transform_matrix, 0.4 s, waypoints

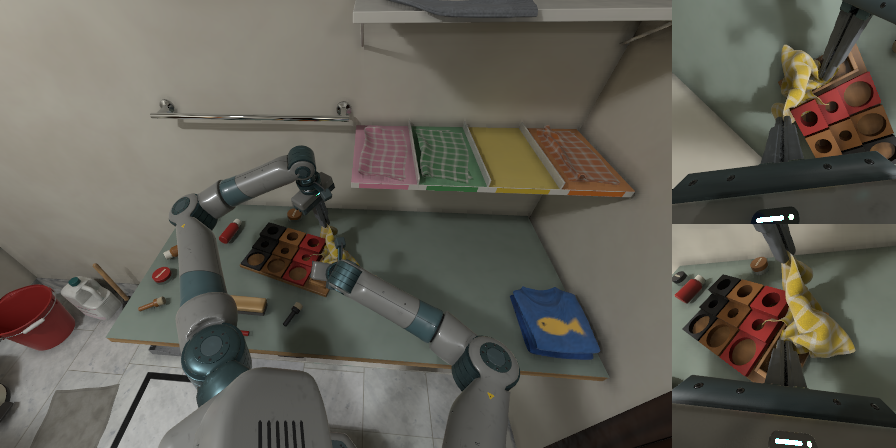R 444 415 34, 21 66 -72, 75 -58 -31, 2. L 520 504 129, 22 -1 -98, -97 -12 -22, 3. Base. Camera 107 -87 834, 44 56 -71, 77 -63 -3
right matrix: 0.621 0.755 0.211 0.444 0.478 -0.579 0.661 0.415 0.621 -0.309 -0.721 0.034; gripper: 0.002
left matrix: 0.119 -0.968 0.221 0.520 -0.992 -0.123 -0.006 0.504 0.033 -0.219 -0.975 0.129; gripper: 0.003
base: 0.000 0.000 0.000

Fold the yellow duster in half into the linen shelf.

right matrix: 0.638 0.745 0.193 0.444 0.499 -0.591 0.634 0.415 0.587 -0.309 -0.749 0.009; gripper: 0.001
left matrix: 0.118 -0.959 0.259 0.524 -0.991 -0.131 -0.031 0.501 0.063 -0.253 -0.965 0.135; gripper: 0.001
